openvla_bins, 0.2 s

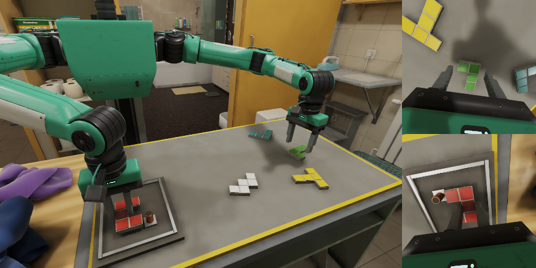R -181 175 459, 0 88 48, -93 18 -32, 26. L 336 34 694, -1 88 48, -51 -42 75, 68. Camera 427, 1 -88 -48

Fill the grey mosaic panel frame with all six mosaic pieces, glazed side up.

128 130 130 128 128 128 0 129 134 133 129 129 128 157
